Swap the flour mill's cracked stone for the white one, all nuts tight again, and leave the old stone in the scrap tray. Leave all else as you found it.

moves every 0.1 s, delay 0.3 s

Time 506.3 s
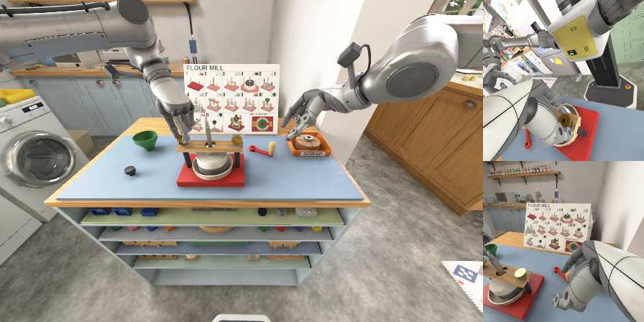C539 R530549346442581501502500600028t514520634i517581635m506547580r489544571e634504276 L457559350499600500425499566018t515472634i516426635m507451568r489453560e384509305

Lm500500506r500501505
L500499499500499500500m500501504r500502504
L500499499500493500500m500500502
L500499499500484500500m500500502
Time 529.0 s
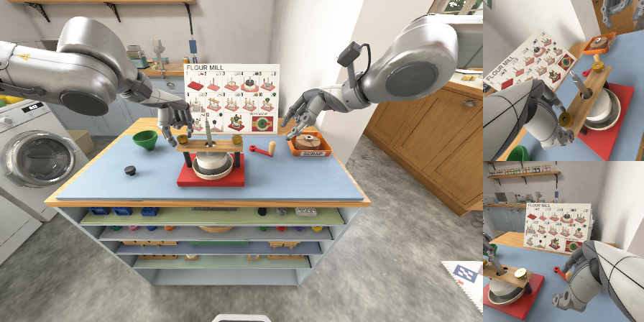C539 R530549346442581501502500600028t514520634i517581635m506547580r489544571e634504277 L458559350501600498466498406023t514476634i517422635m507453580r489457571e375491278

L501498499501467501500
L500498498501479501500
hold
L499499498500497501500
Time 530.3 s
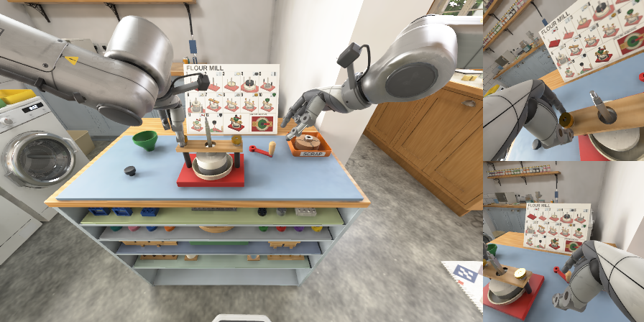C539 R530549346442581501502500600028t514520634i517581635m506547580r489544571e634504276 L457559350501600500534499406017t515472634i516426636m507453580r489457571e390481285

Lt501496500
Lt500498499i500503499
Lt500494498i500508498m500500498r500500499
Lt501492498i501510498m500500496r500500497
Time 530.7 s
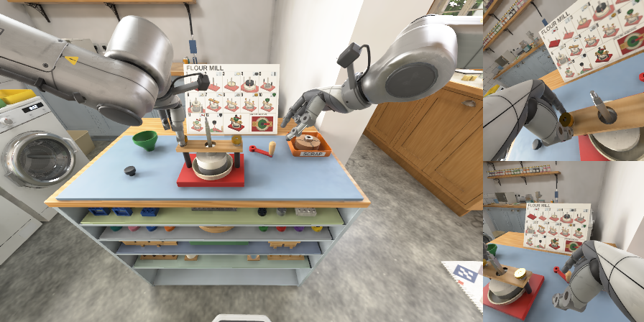C539 R530549346442581501502500600028t514520634i517581635m506547580r489544571e634504276 L457559350501600500534499406014t515469634i516426635m507453580r489457571e390481285

Lt500492498
Lt500492498m500500497r500500497
L500499499500502500500t500491498m500500497r500500497
L500499499500507500500t500491498i501509498m500500497r500500497
L500499499500517500500t500491498m500500497r500499497e485508494
L499499499500531500500t500491498m500500497r500499497
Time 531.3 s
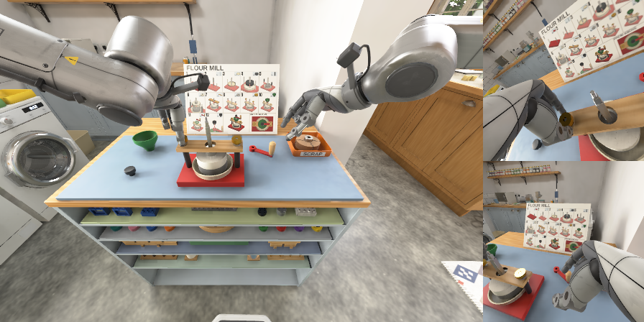C539 R530549346442581501502500600028t514520634i517581635m506547580r489544571e634504276 L457559350501600500534499406013t515469634i516427635m507452576r489456568e389481285

L499499499500542500500t500493498i501508498m500500497r500499497
L498500499500548499500t500492498i501509498m500500497r500499497e466526484
L499500499500549499500t500491498i501510498m500500497
L499500499500548499500t500490497i502511497m500499498r500499498
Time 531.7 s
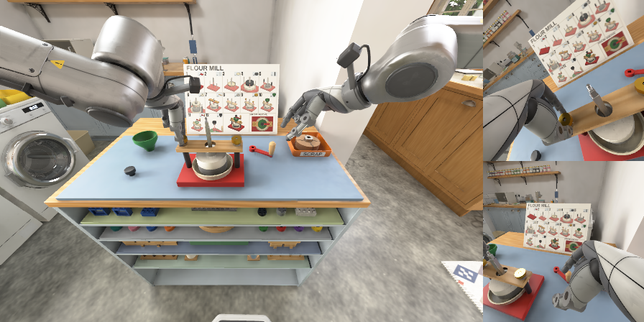C539 R530549346442581501502500600028t514520634i517581635m506547580r489544571e634504276 L458559350500600499503499400012t516468634i516428635m507452572r489455564e380487281

L499500499500547499500t500490497m500499498r500499499
L499500500500547499500t500490497e492519510
L500500500499547499500t500490497
L500500499499548499500t500490497
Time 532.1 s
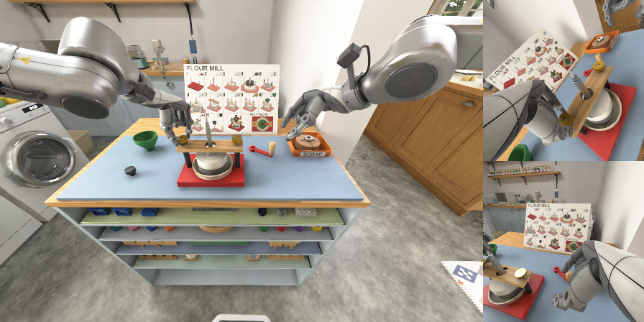C539 R530549346442581501502500600028t514520634i517581635m506547580r489544571e634504277 L458560350499600499439499421012t516467634i516428635m507452568r489454561e372495277

L501499499499549499500t500491498
L501499499499550499500t500490498e516517538
L501499499498550500500t500490498
L501499498499549500500t500490497
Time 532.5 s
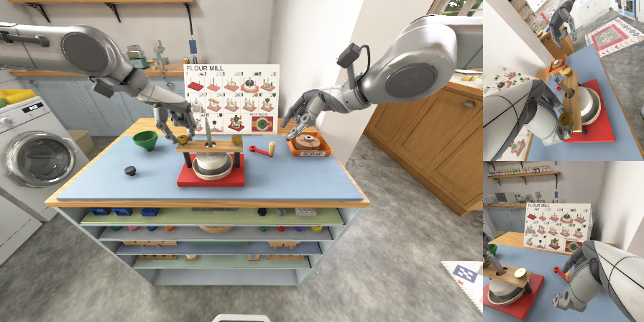C539 R530549346442581501502500600028t514520634i517581635m506547580r489544571e634504277 L457560350499600500403499476012t516467634i516428635m507451567r489454560e372503287

L501500498499546500500t500490497e528511538
L500500498499535500500t500490497
L500499498498522501500t500490497
L500499498499510501500t500489497
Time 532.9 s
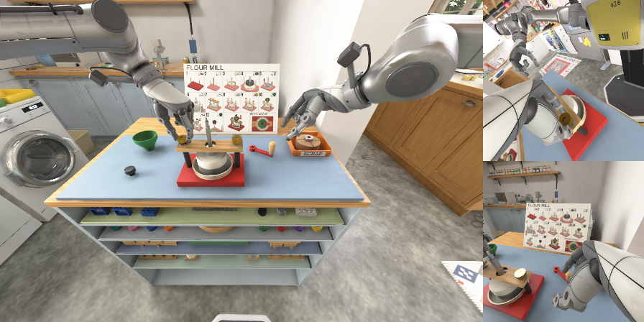C539 R530549346442581501502500600028t514520634i517581635m506547580r489544571e634504276 L457559350500600501410499544012t516468634i517428635m507451567r489454560e380508301

Lt499491498i501508499
Lt500489497i501509498
Lt500493498i501505499
Lt500494499i501504499
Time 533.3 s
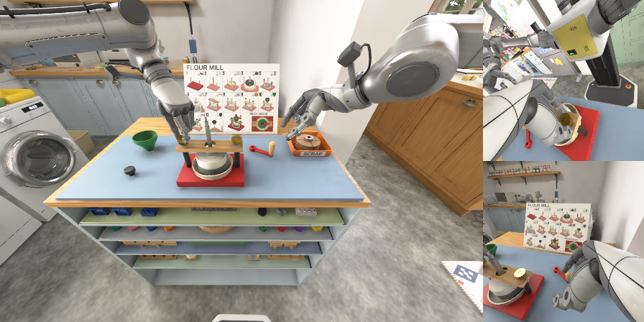C539 R530549346442581501502500600028t514520634i517581635m506547580r489544571e634504276 L457559350500600500425499567012t515468634i517429635m507451567r489454560e384509305

Lt500498500i500501500
Lt500501500i500499500
L500500498500501500500
Li500499500
Lt500501500i500499500
Lt500503500i500496500
Lt499506500i500496500m500501504r500501504
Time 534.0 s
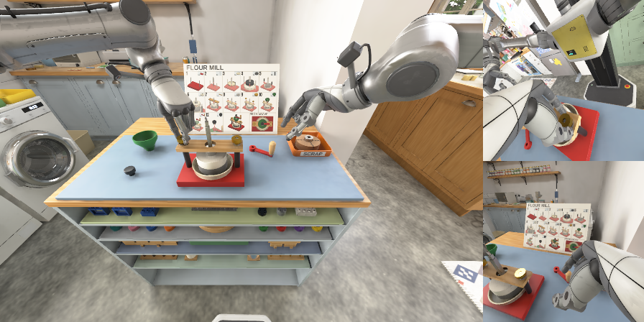C539 R530549346442581501502500600028t514520634i517581635m506547580r489544571e634504276 L457559350499600500426499567015t515471634i517428635m507451567r489454560e384509306

Lt499505500m500502507r500501506
Li500498500m500501509r500501506
L499499499500498500500m500500507r500501506
L499499499500493500500m500500505r500501505
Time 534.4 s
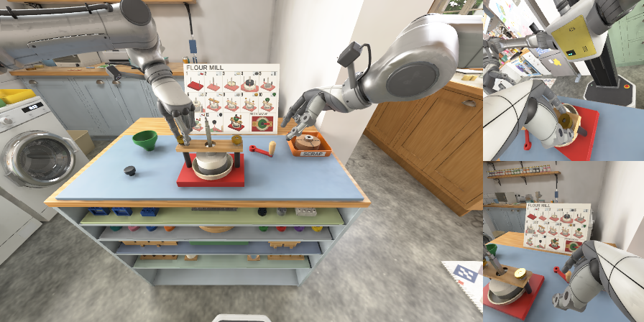C539 R530549346442581501502500600028t514520634i517581635m506547580r489544571e634504276 L457559350499600500426499567022t514476634i516424635m507453571r489455564e384509306

L500499499500484500500
L500499499500470500500m500500502r500501502e484493480
L499499498500459500500
L499498498501453500500
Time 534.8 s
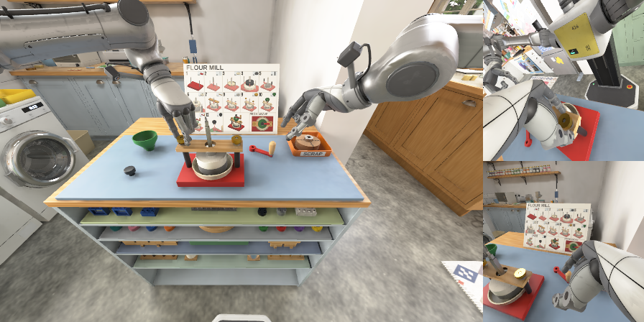C539 R530549346442581501502500600028t514520634i517581635m506547580r489544571e634504276 L457559350499600500419499559023t514477634i516422635m507453579r489456571e382509304

L499498498501451499500e479486463
L500499499501451499500
L500499499501451499500
L500499499501452500500e495482472
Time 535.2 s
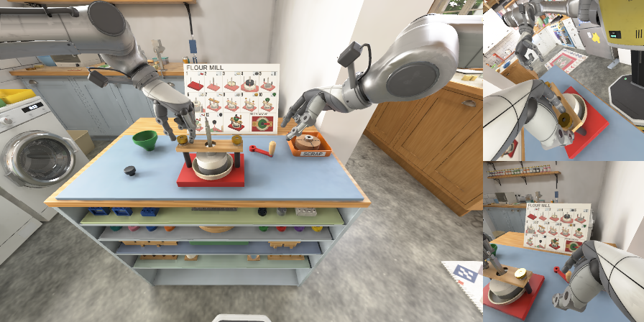C539 R530549346442581501502500600028t514520634i517581635m506547580r489544571e634504276 L457560350498600499400498500023t514477634i517422635m507453580r489457572e374504290

L500498498502453500500
L501498498502453500500
L502498498502452499500
L501499498502452500500e515484506
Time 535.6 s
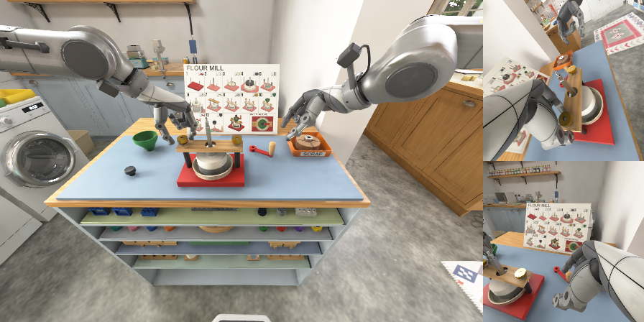C539 R530549346442581501502500600028t514520634i517581635m506547580r489544571e634504276 L457560351499600498423498437023t514477634i517422635m507453580r489457572e371497279

L501499498501452500500
L501499499501451500500
L501499500501453501500e539474519
L500499500501464501500
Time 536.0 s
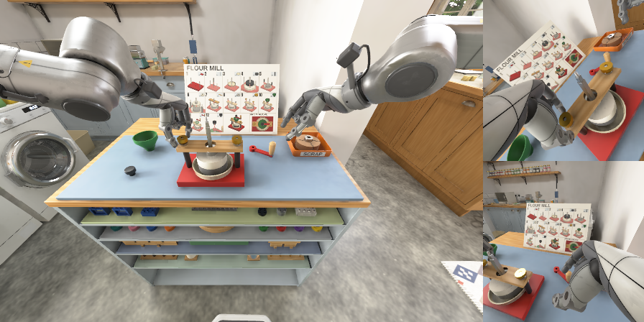C539 R530550346442581501502500600028t514520634i517581635m506547580r489544571e634504277 L457560350501600498480498402023t514477634i517422635m507453580r489457572e376491280

L500498499501477502500
L499499499500489501500
L499499499500496501500
hold
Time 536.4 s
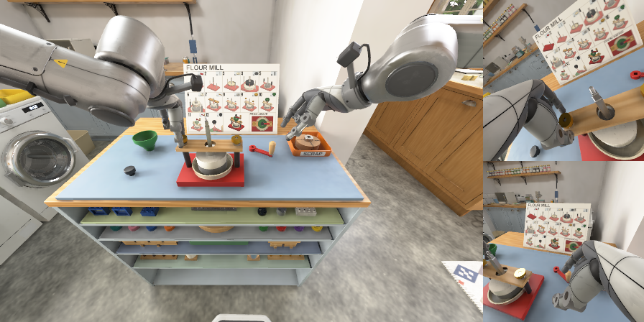C539 R530549346442581501502500600028t514520634i517581635m506547580r489544571e634504276 L457559351501600500531499405023t514477634i517422635m507453580r489457572e388482285

hold
Lt501498500i500501500
Lt501495500i500504500
Lt501495500
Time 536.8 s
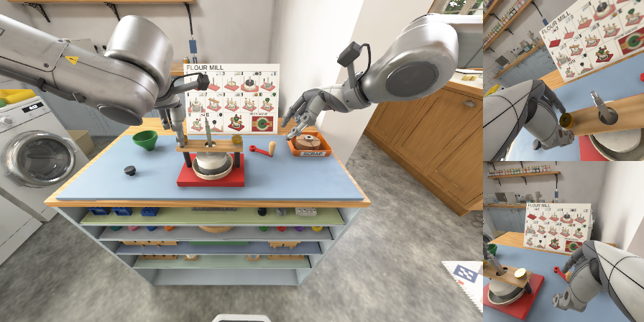C539 R530549346442581501502500600028t514520634i517581635m506547580r489544571e634504276 L457559351501600500534499406023t514477634i517422635m507453580r489457572e389481286

Lt501495500i500504500
Lt501496500i500504500
Lt500499500i500504500
Lt500501500i500505500
Lt500496499i500503499r500500499
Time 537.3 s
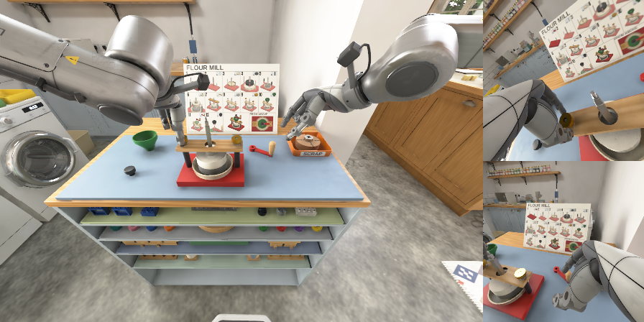C539 R530549346442581501502500600028t514520634i517581635m506547580r489544571e634504276 L457559351501600500534500406016t515471634i517426635m507453580r489457572e389481286

Lt500494499i500504499m500500497r500500497
Lt500493499
Lt501493499i501505499m500500496r500500497
Li501506499m500500497r500500497
Lm500500497r500500497
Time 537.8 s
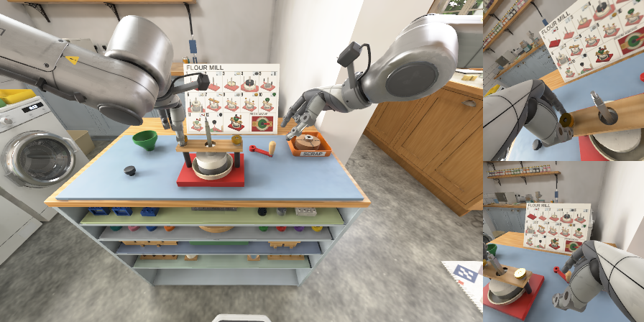C539 R530549346442581501502500600028t514520634i517581635m506547580r489544571e634504276 L457559351500600500534500406014t515470634i516428635m507453578r489457569e389481286

Lt500494498m500500497r500499497
Lt500493498m500500497
L500500499500504500500t500493498r500499498
L500500499500510500500t500493499m500499498r500499498
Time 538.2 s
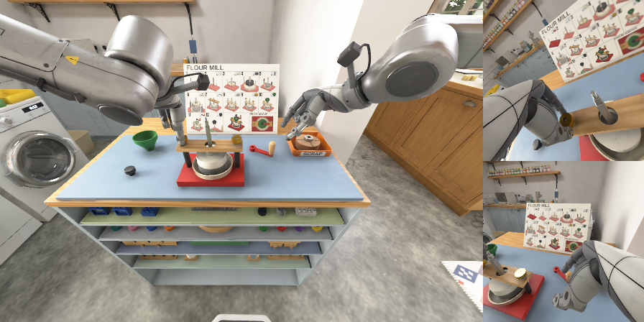C539 R530549346442581501502500600028t514520634i517581635m506547580r489544571e634504276 L457559351501600500534500406014t515470634i517428636m507453574r489456565e389481286

L500500499500521500500t500493499
L500500498500535499500e470519487
L499500498500544499500t500493498i501508498m500500499
L499500499500548499500t500492498i501509497m500500498r500499499
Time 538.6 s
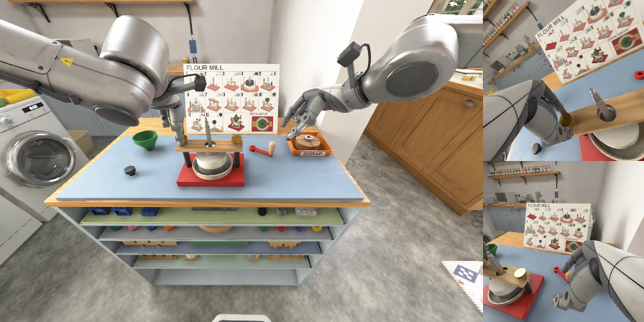C539 R530549346442581501502500600028t514520634i517581635m506547580r489544571e634504276 L457559351500600500520500402014t515470634i516428636m507452571r489455563e385484284

L499499499500548499500t500492498i502511497r500499498
L499499499500547499500t500491498i502512497m500500498
L499499499500546499500t500491498
L500499499500547500500t500491498e495517513
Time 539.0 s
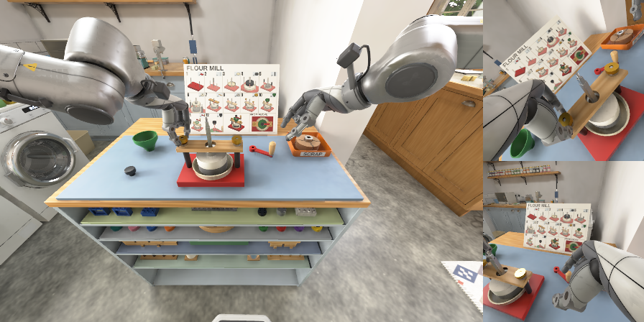C539 R530549346442581501502500600028t514520634i517581635m506547580r489544571e634504276 L458560350499600499456499410012t516468634i516428635m507452569r489454562e373493278

L500500499499548500500t500491498
L500500499499549499500t500491498
L500499499499549499500t500491498m500499500
L500499499499549499500t500491498r500499499e518516538
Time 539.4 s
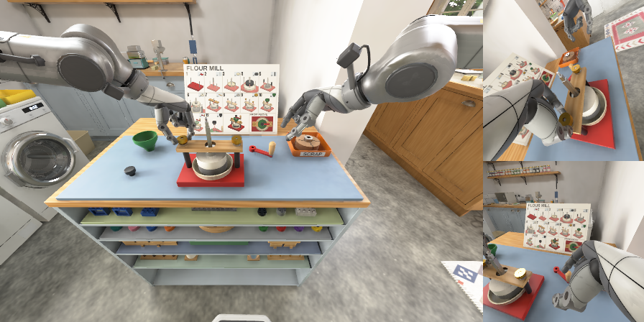C539 R530550346442581501502500600028t514520634i517581635m506547580r489544571e634504277 L457560350498600500410498457012t516468634i516428635m507452568r489454561e370500282

L501499498498549500500t500491498
L501499498498549500500t499491498e528512542
L500500498498543500500t500491497
L500499498499532501500t500490497
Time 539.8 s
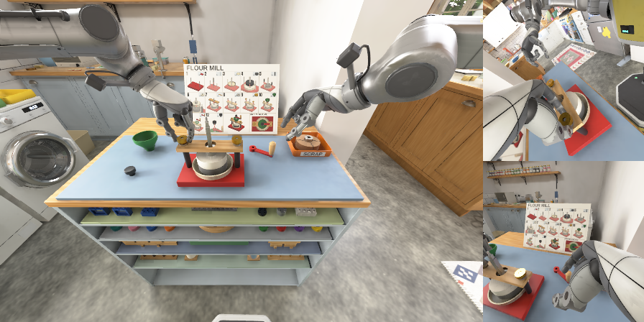C539 R530549346442581501502500600028t514520634i517581635m506547580r489544571e634504276 L457559350499600501403499524012t516468634i516429635m507451568r489453560e376506295

L500499498499519501500t499490497
Lt499492498i501510497
Lt499495499i501506499
Lt499496499i501504499m500501502r500501502
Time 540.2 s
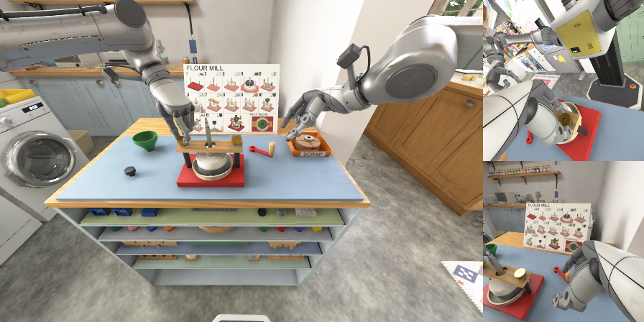C539 R530550346442581501502500600028t514520634i517581635m506547580r489544571e634504276 L457560350500600500425499566012t515468634i516429635m507451568r489453560e383510305

Lt499496499r500502503
Lt499498499i500503499m500500501r500501501
Lt500499500i500501500m500499499r500499498
Lt500499500i500499500
Lt500501500i500499500
